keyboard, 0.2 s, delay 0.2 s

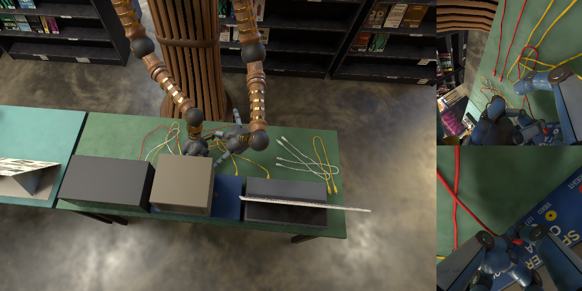R -149 1222 433, -7 84 -54, -10 -54 -83, 0, tips 0 17 152, 10 -2 178, 0 -24 111, -10 -1 177. L -4 1145 559, -49 77 42, 80 58 -13, 25, tips 0 23 163, 146 0 157, 0 -22 162, -140 0 163. Base. Camera 2061, -2 91 41, 100 3 0

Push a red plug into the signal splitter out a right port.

R> d1 f2 w6
